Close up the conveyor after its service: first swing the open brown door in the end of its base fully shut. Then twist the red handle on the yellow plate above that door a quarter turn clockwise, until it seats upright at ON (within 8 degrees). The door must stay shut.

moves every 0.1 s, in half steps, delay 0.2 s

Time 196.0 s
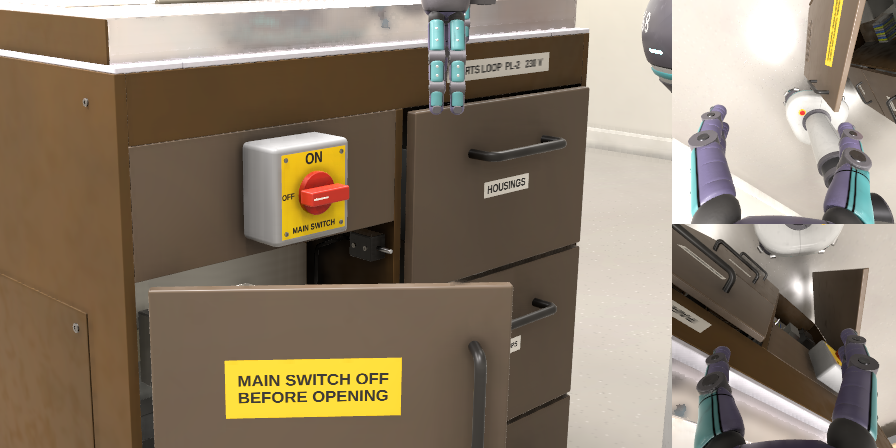C514 R531518539500600500497500400083t500450596i508549597m492549597e575456567 L520524456500600500503500600083t500550596i508451597m492451597e568457469

hold
L500502500t500496500i500504500m500504500
L500506500503500500500t500493500i500507500m500507500
L498514501506500501500t500490500i500510500m500510500
L498522501508498501500t500489500i500511500m500511500
L500530503510498500500t500490500i500511500m500511500
L503538503513498500500t500492500i500511500m500511500
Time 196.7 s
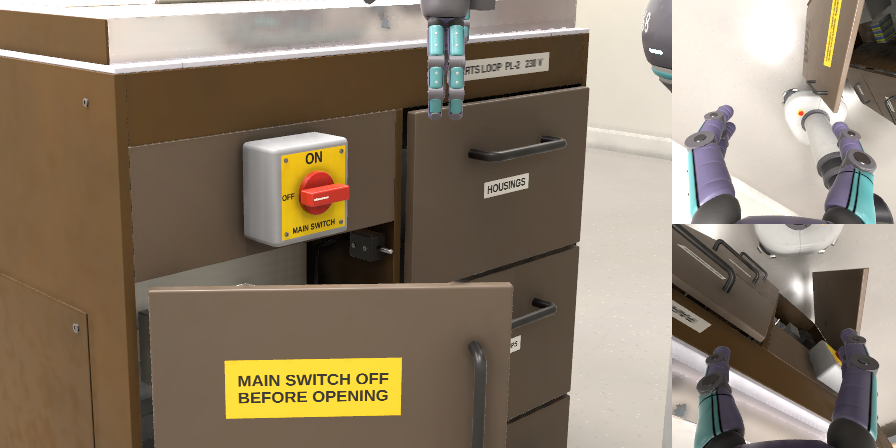C514 R531518539500600500497500400083t500450596i508549597m492549597e575456567 L520526456500600503503497600072t500542596i508459597m492459597e567458467

L501544502516498500500t500494500i500511500m500511500
L498548501517498502500t500495500i500511500m500511500
L495554504520498502500t500495500i500512500m500512500
L496558508523496502500t500493500i500512500m500512500
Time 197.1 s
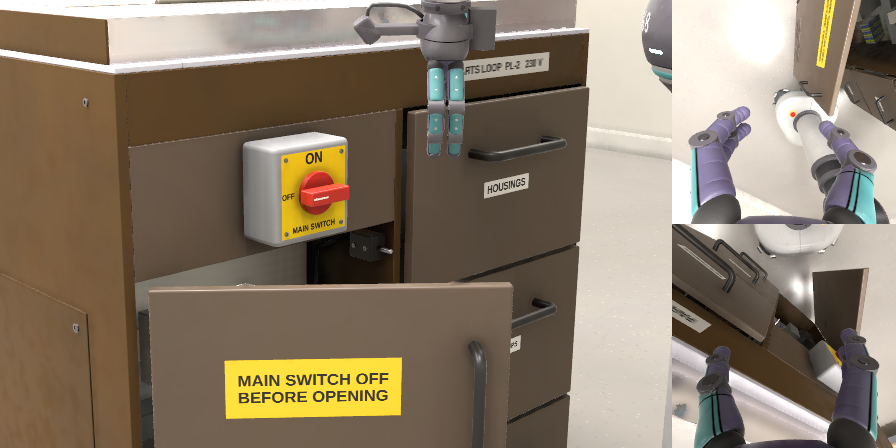C514 R531518539500600500497500400083t500450596i508549597m492549597e575456567 L520535456500599513502487599050t500533596i508471597m492471597e564461461

L498560510524496501500t500492500i500512500m500512500
L499560511525496502500t500492500i500512500m500512500
L499562511525496502500t500491500i500506500m500506500
L500564513527496501500t500490500i500506500m500506500
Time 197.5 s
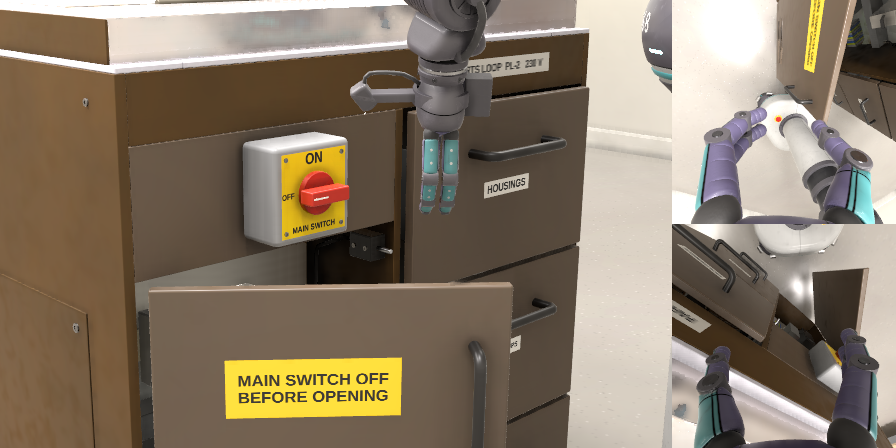C514 R531518539500600500497500400083t500450596i508549597m492549597e575456567 L519548458498596529499471596030t500525596i508484597m492484597e559469451

L500562513527496501500t500489499
L501560514528496503500i500502499m500502499
L501558517528496503500t500487495i500511495m500511495
L499556521528496503500t500499500i500501500m500501500
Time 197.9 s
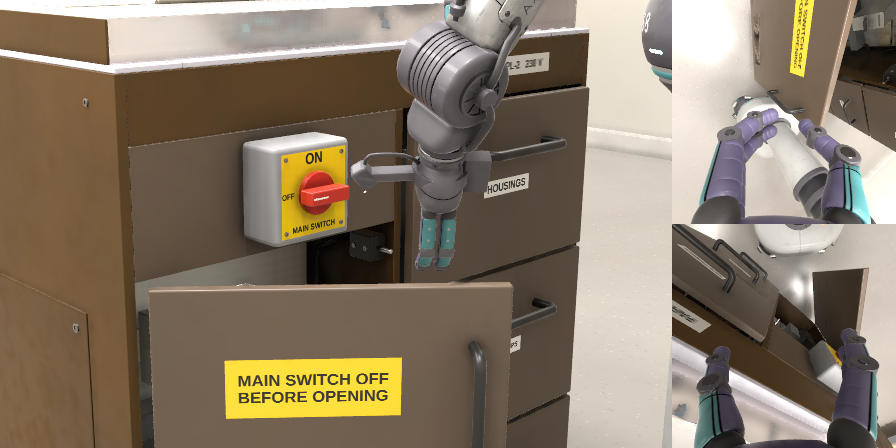C514 R531518539500600500497500400083t500450596i508549597m492549597e575456567 L519561461496588547497453588012t500514596i508491597m492491597e555481441

L499554521530496501500t500498501
L499550521528496500500t500492497i500505498m500505498
L501544523527496501500t500479487i500516491m500516491
L502540524525496502500t500501500i500499500m500499500
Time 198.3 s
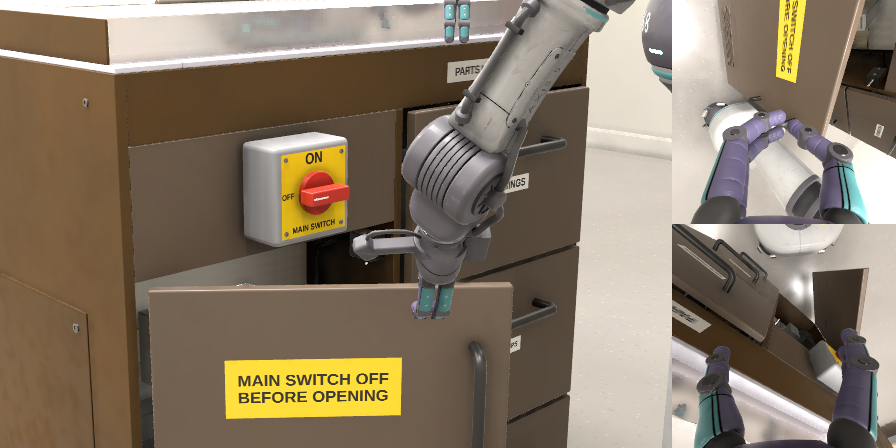C514 R531518539500600500497500400083t500450596i508549597m492549597e575456567 L519573466493576565495435576004t500509596i508494596m492494596e553497434

L501536523525496502500t500506503i500494502m500494502
L499532524524496501500
L499528524523496502500
L501522523520498502500i500498501m500498501
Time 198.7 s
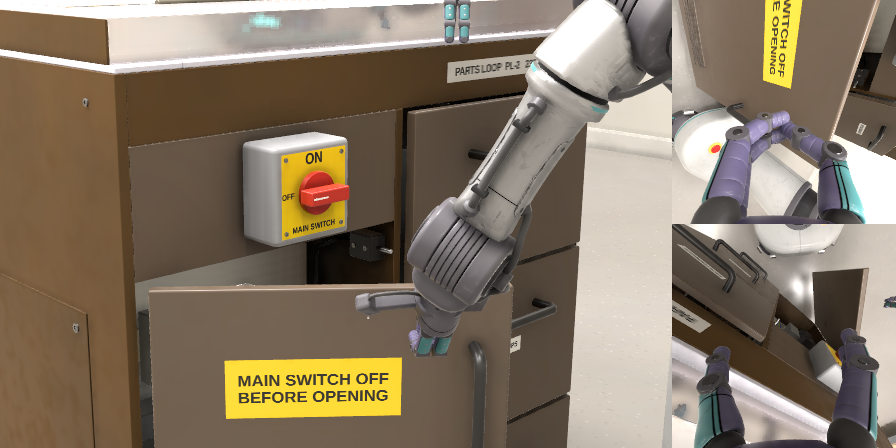C514 R531518539500600500497500400083t500450596i508549597m492549597e575456567 L519581471490562578494422562000t500506594i508495596m492495596e553510433

L501518520518498500500
L501514520517496502500
L500512518514498501500
L500510516511498501500
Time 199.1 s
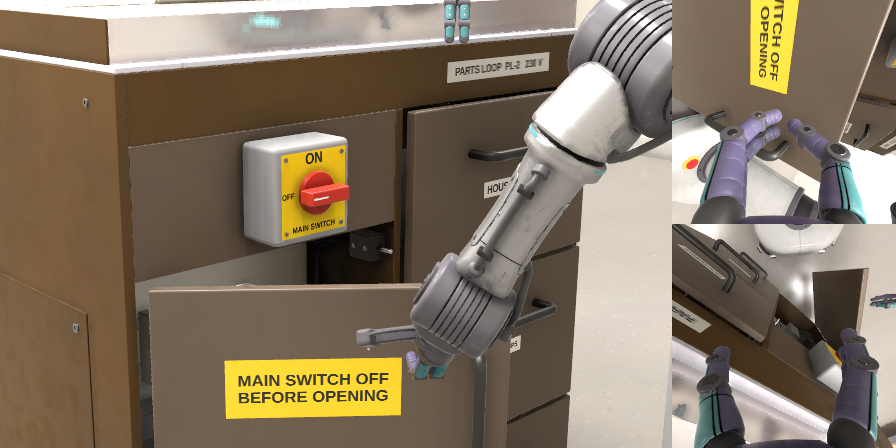C514 R531518539500600500497500400083t500450596i508549597m492549597e575456567 L519586476488550586494413549004t500508596i508492597m492492597e554518434

L502506512508500501500
L499504506506500501500
hold
hold
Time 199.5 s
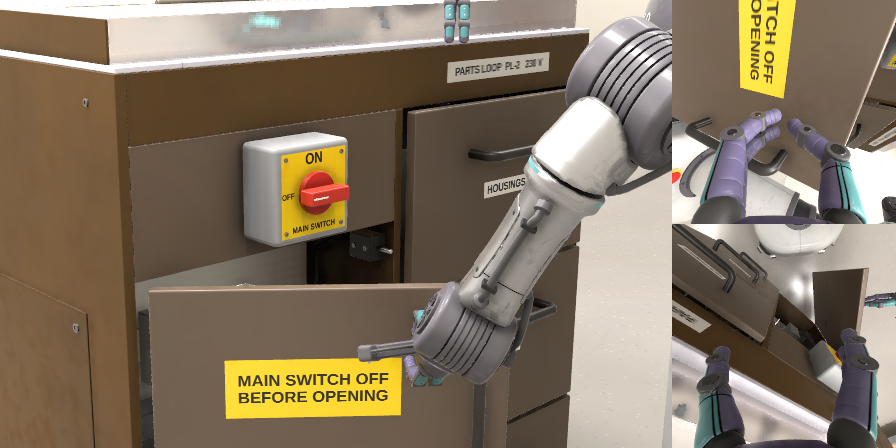C514 R531518539500600500497500400083t500450596i508549597m492549597e575456567 L519588479487543589494410543004t500508596i508492597m492492597e554522436

L501500502
L501500504500498500500
L502498509500496500500
L505498512500496500500
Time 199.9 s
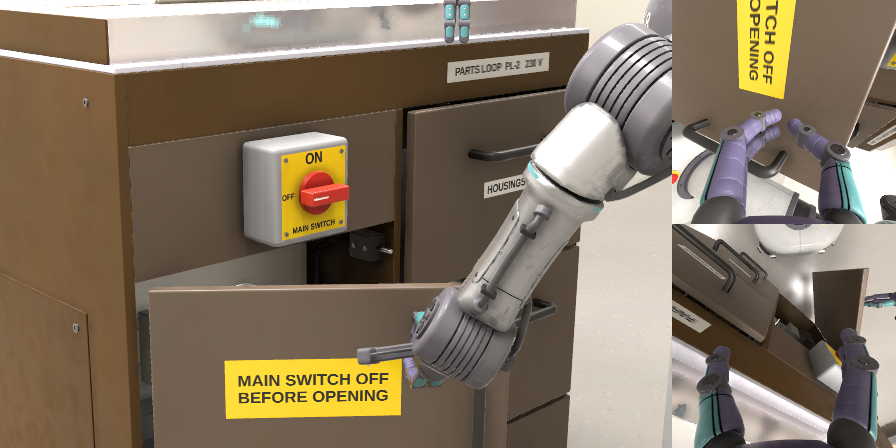C514 R531518539500600500497500400083t500450596i508549597m492549597e575456567 L519588479487542590494409542004t500508596i508492597m492492597e554523436

L504498515500496500500
L503500516500494500500
L502502519500494500500
L502502519500494500500
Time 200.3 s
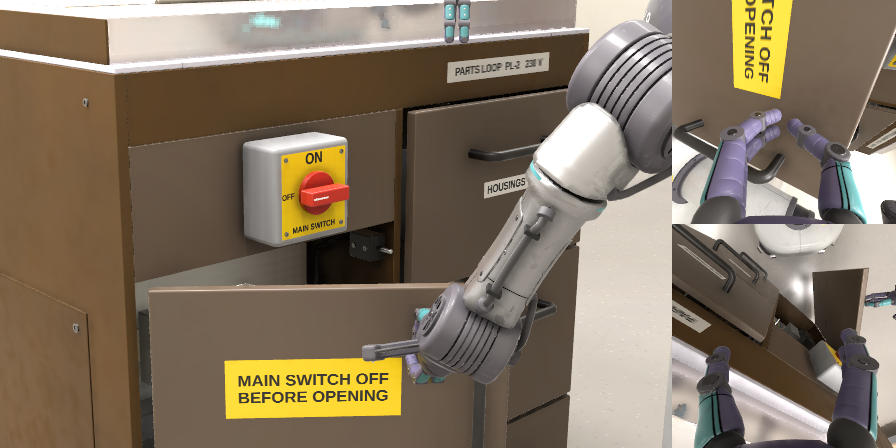C514 R531518539500600500497500400083t500450596i508549597m492549597e575456567 L519588482484542589492409542004t500508596i508492597m492492597e554522435

L502500519500492500500
L502500519500492500500
L502500522500492500500
L499498527500492500500
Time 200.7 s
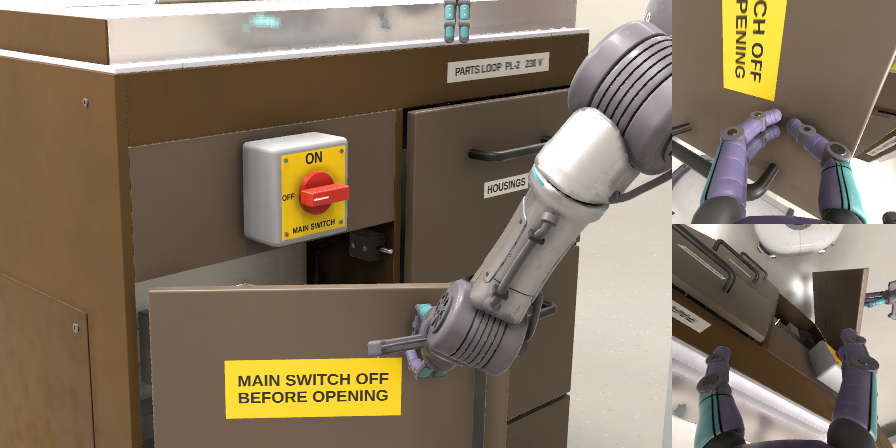C514 R531518539500600500497500400083t500450596i508549597m492549597e575456567 L520588486479542588490409541004t500508595i508492597m492492597e554523435

L497498528500492500500
L499498530500492500500t500501501
L500498528500490500500
L499498530500490500500
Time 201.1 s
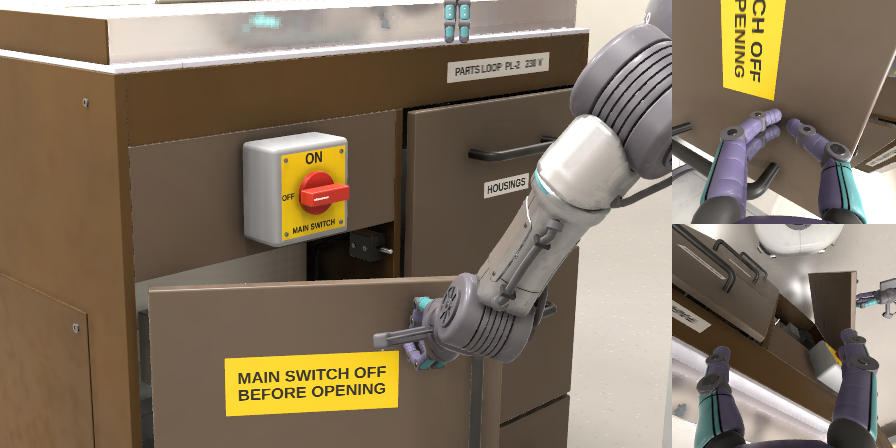C514 R531518539500600500497500400083t500450596i508549597m492549597e575456567 L519588492474542587488409541004t500508595i508492597m492492597e554524435

L499500530500490500500
L497500531500490500500
L497498531500488500500
L494498531500488500500
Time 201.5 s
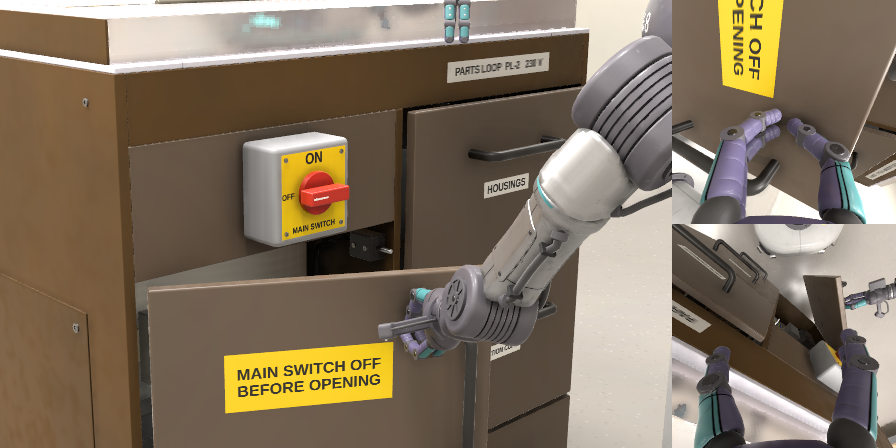C514 R531518539500600500497500400083t500450596i508549597m492549597e575456567 L519588498468543585485410540005t500508596i508492597m492492597e555527435

L493498529500490500500
L494498531500490500500
L494498531501490502500
L493500529500490500500
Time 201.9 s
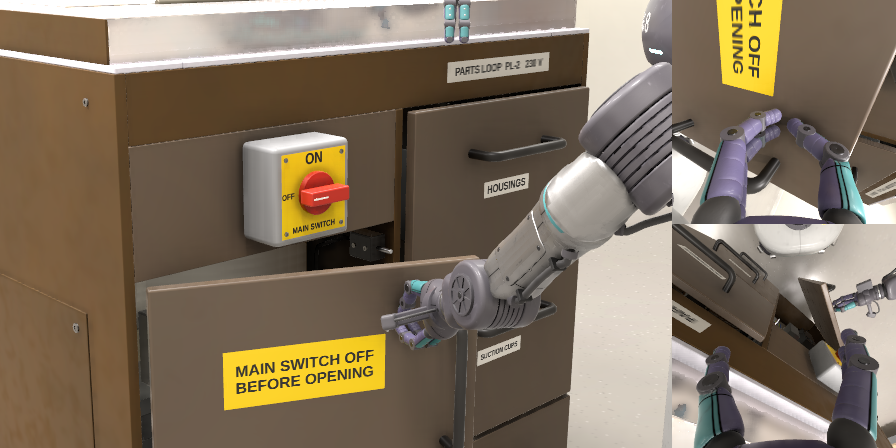C514 R531518539500600500497500400083t500450596i508549597m492549597e575456567 L517588505461543582481409538005t500508596i508492597m492492597e558532436

L491500530500490500500
L491500533501492502500
L489500527501490502500
L488500523500490500500
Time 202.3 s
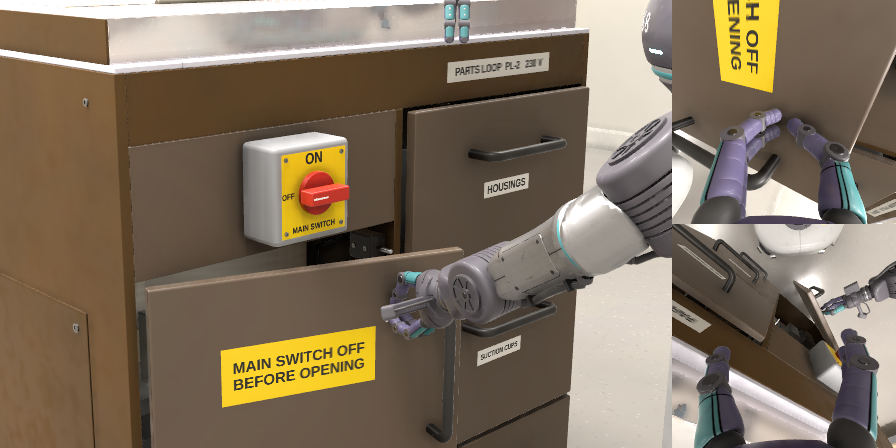C514 R531518539500600500497500400083t500450596i508549597m492549597e575456567 L516588511455542579479409537005t500508596i508492597m492492597e564543439

L490500519499490498500
L489498522500490500500
L491498520500490500500
L491498520500492500500
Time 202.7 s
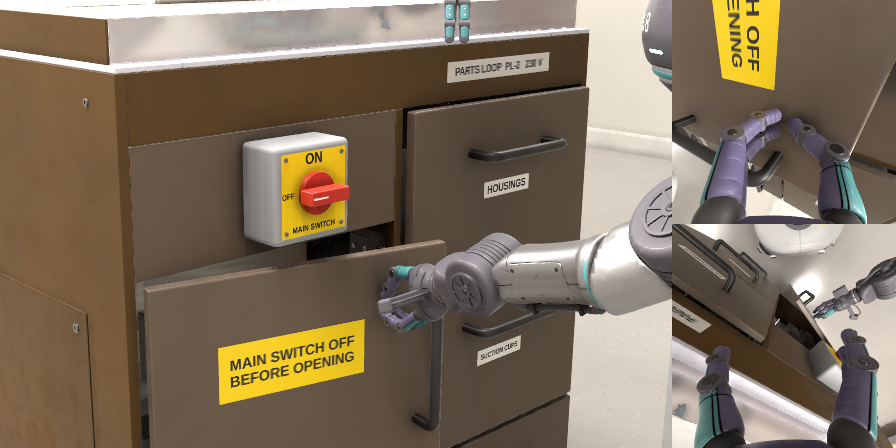C514 R531518539500600500497500400083t500450596i508549597m492549597e575456567 L514588516450543576476410535005t500508596i508492597m492492597e571553445

L490498519500494500500
L490498516500494500500
L491500515500494500500
L493500514500494500500
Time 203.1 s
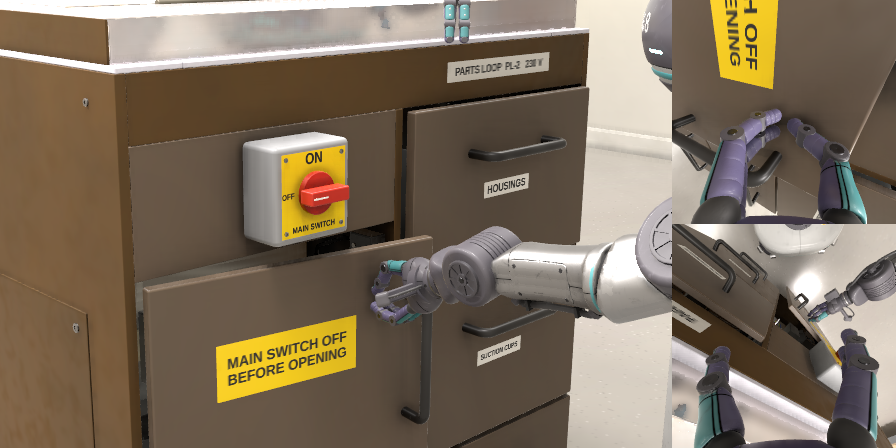C514 R531518539500600500497500400083t500450596i508549597m492549597e575456567 L511588520446543573474410534005t500508596i508492597m492492597e572557451

L492498512
L493500511498496501500
L495500509498496501500
hold
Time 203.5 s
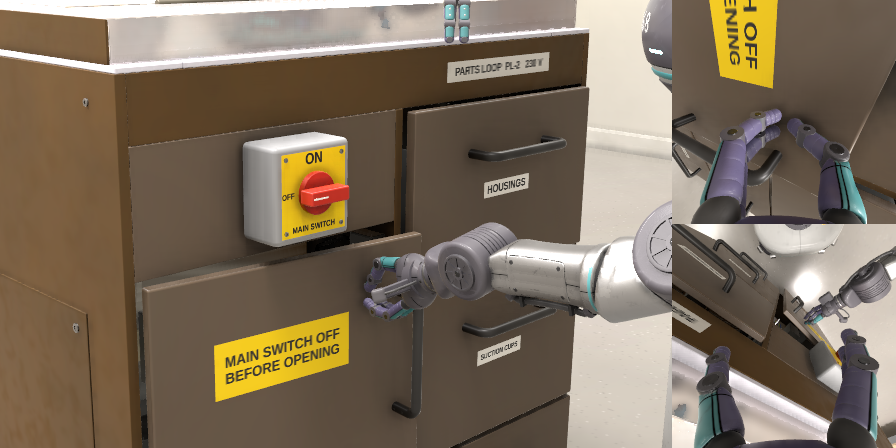C514 R531518539500600500497500400083t500450596i508549597m492549597e575456567 L510588523444543571473410533005t500508596i508492597m492492597e573558455

L498500501
hold
hold
hold
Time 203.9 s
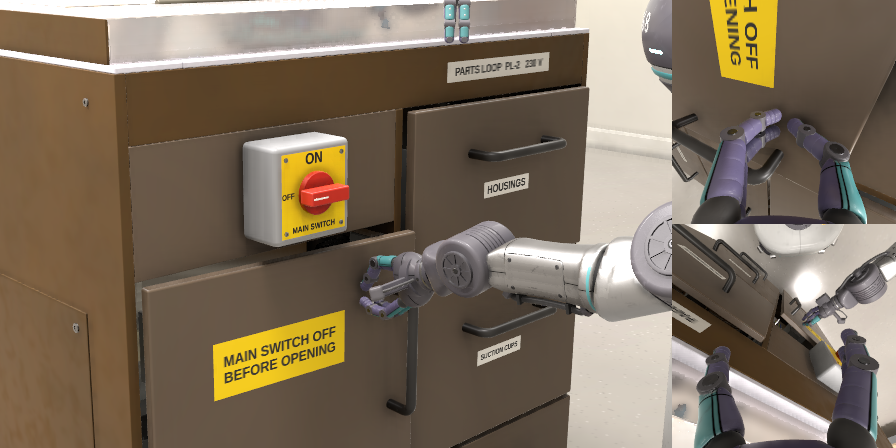C514 R531518539500600500497500400083t500450596i508549597m492549597e575456567 L509588524443543570473410533005t500508596i508492597m492492597e573559456

hold
L498500501500498500500
L497500503
L497500505500498500500
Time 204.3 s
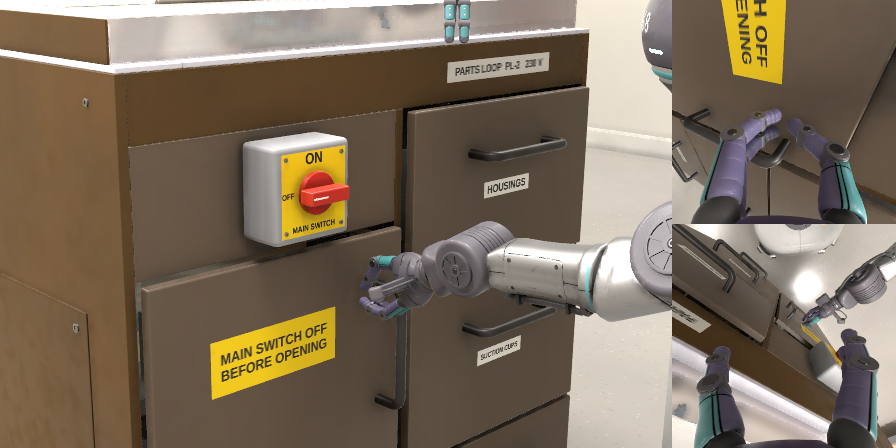C514 R531518539500600500497500400083t500450596i508549597m492549597e575456567 L509588524442543570473410533005t500508596i508492597m492492597e573559457

L496498508501498502500
L496498508500498500500
L497498505500496500500
L497498505
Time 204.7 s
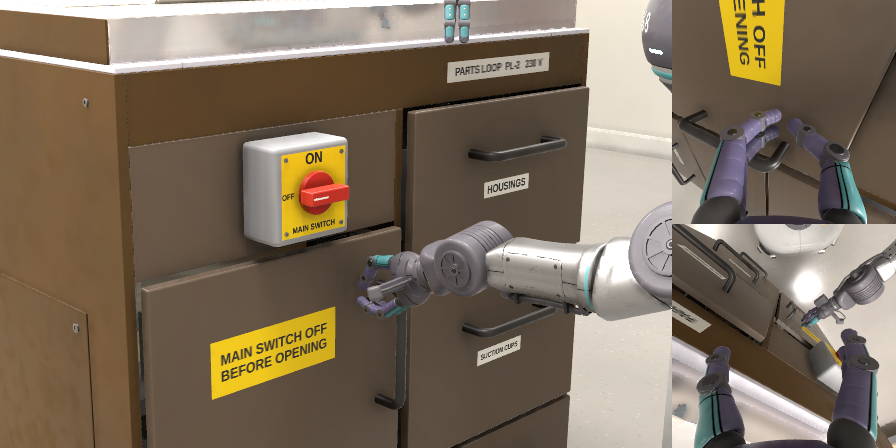C514 R531518539500600500497500400083t500450596i508549597m492549597e575456567 L508588525441542569473409532005t500508596i508492597m492492597e573559459

L497500505500498500500
L495500507500498500500
L497500505500498500500
L497498505500498500500
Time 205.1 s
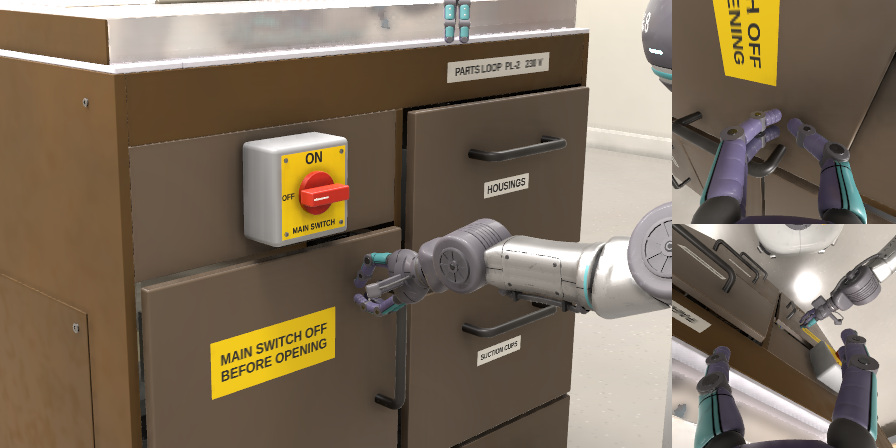C514 R531518539500600500497500400083t500450596i508549597m492549597e575456567 L507588526440542568472409532005t500508596i508492597m492492597e573560461

L497498505500496500500
L497498505
L498500507500498500500
L495500507
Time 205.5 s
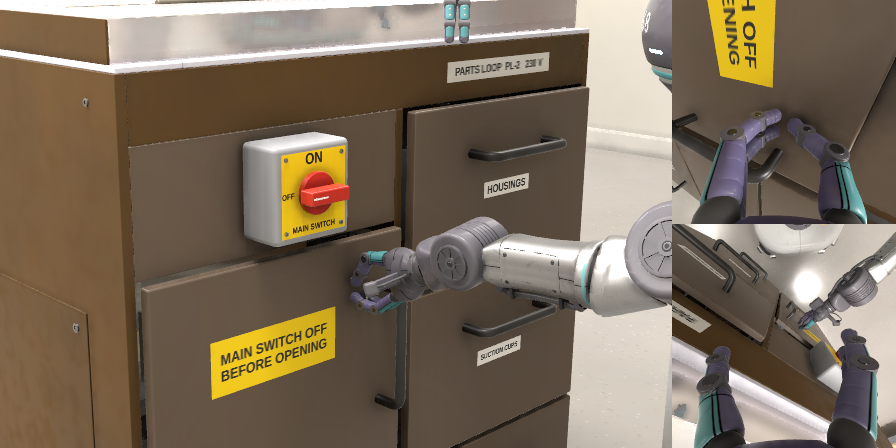C514 R531518539500600500497500400083t500450596i508549597m492549597e575456567 L506588528438542566471409531005t500508596i508492597m492492597e574560463

L492500506
L492498506
L494498508
Lt500506503
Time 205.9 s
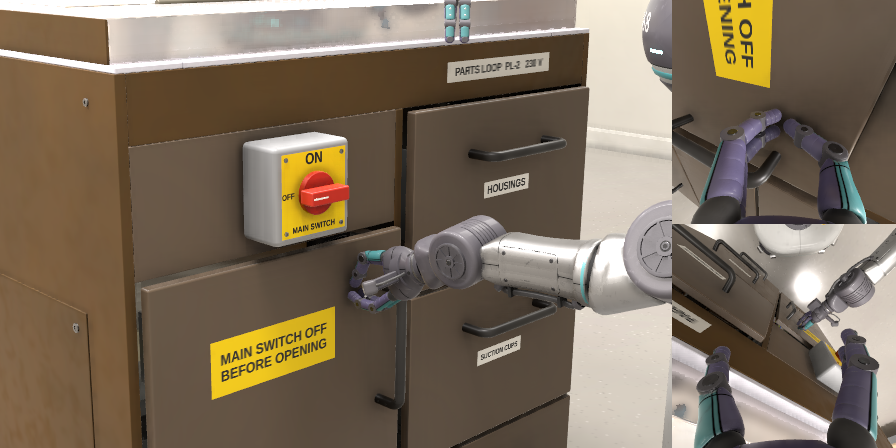C514 R531518539500600500497500400083t500450596i508549597m492549597e575456567 L506587529438542566471409531000t500504594i508492597m492492597e573560464

Lt500508504
Lt500510504
Lt500511505
Lt500513505
L498500504t500518505i500496500m500496500
L501500502501500502500t500524504i500493500m500493500
L506496498503500503500t500529503i500490500m500490500
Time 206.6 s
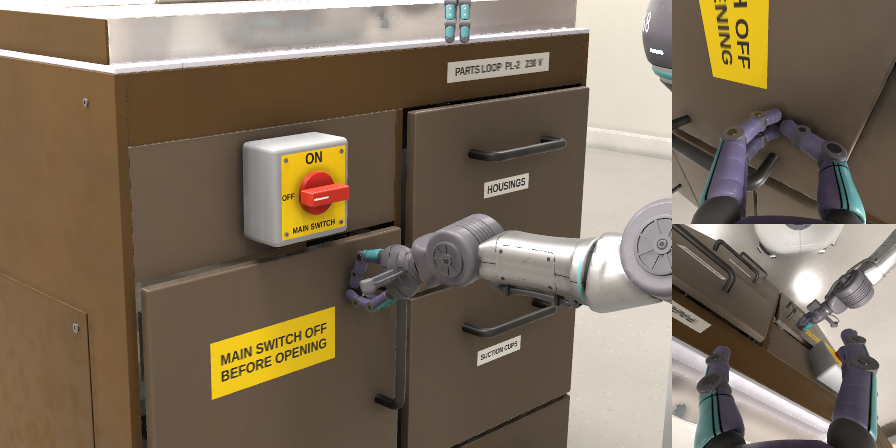C514 R531518539500600500497500400083t500450596i508549597m492549597e575456567 L505587529438543566471410531000t500504593i508492597m492492597e573560464

L512492490504500505500t500534501i500488500m500488500
L516488479505500503500t500536498i500488500m500488500
L518482472507500505500t500530496i500489500m500489500
L522480467505500506500t500509498
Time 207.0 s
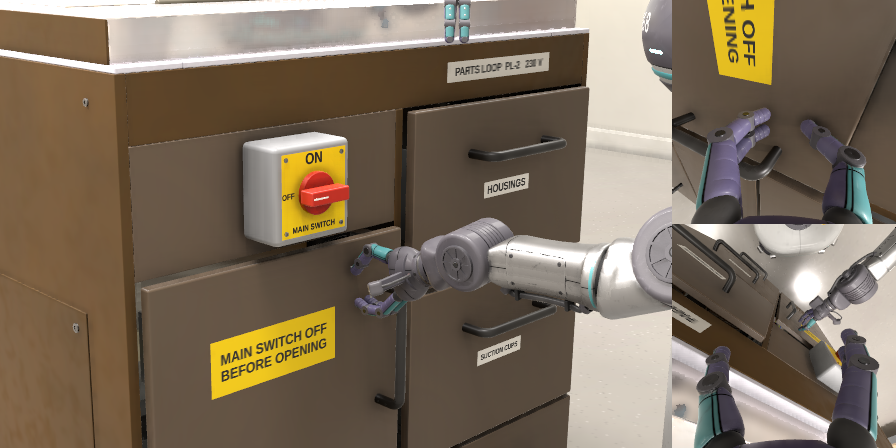C514 R531518539500600500497500400083t500450596i508549597m492549597e575456567 L508586526437539567473408529040t500532596i508480597m492480597e576561461

L523476462506500508500t500490502
L520470458509500508500t500484503
L514464454509500508500t500486502
L511462454509500508500
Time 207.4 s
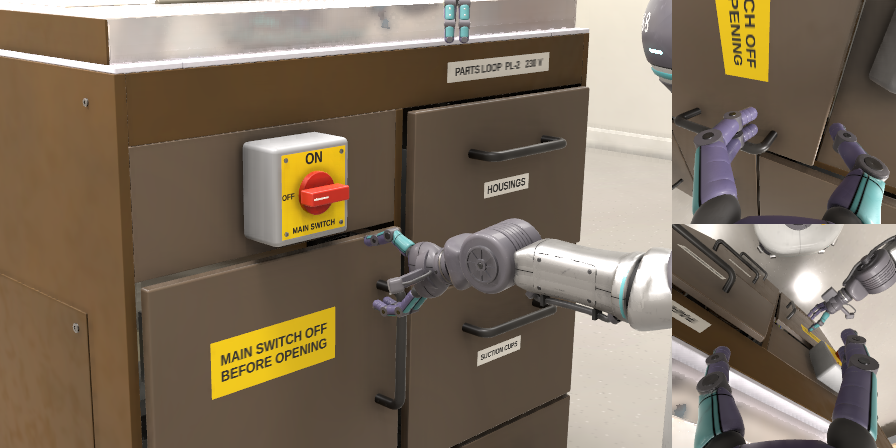C514 R531518539500600500497500400083t500450596i508549597m492549597e575456567 L512581518435533569477405524051t500536595i508473597m492473597e581561452

L507458455509500508500
L500456456510500510500
L497456459510500510500
L493456464510500510500
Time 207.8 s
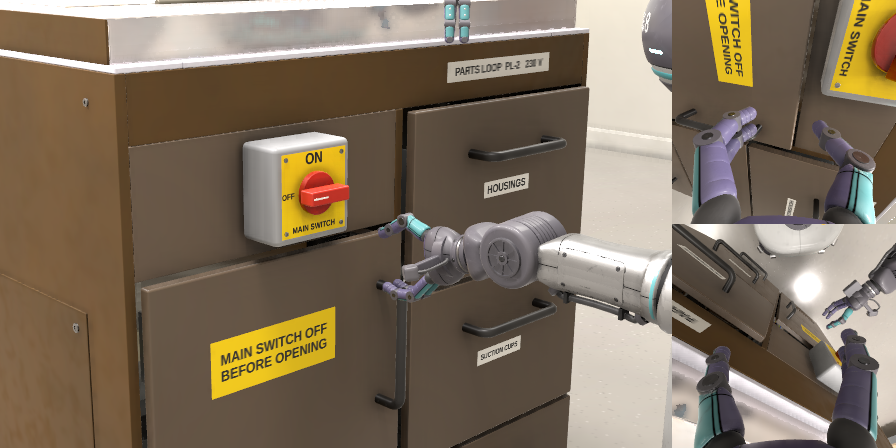C514 R531518539500600500497500400083t500450596i508549597m492549597e575456567 L514572508433524571483403517044t500528596i508473597m492473597e583558441

L489458468510500510500
L484462472509500508500
L481466477508500509500
L480472483508500509500
